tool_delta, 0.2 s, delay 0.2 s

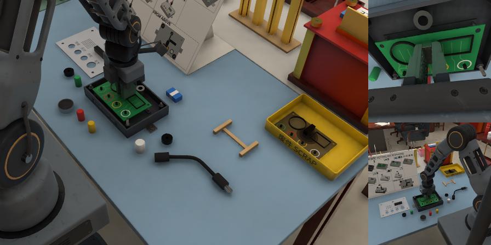R -115 735 749, 0 100 0, 65 0 -76, 11. Base. Camera 787, 3 75 66, 100 -4 0

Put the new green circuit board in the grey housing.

R500501522500500500489 B500500500
